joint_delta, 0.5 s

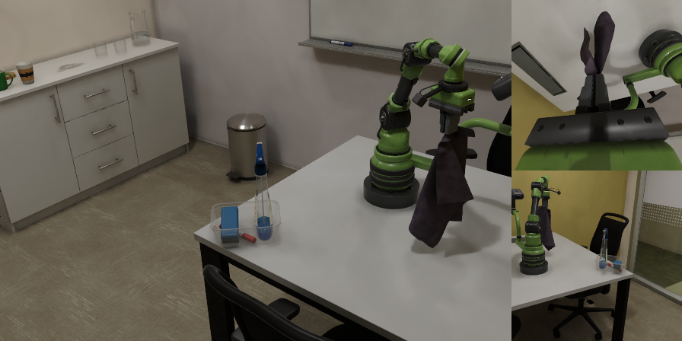R joints -53 22 62 -39 118 26, 190 258 372, 0 0 -100, -21 -98 0, 3. Camera 1471 820 960, -64 -62 -46, -67 74 -6

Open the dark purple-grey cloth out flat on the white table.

R500500499500500501501
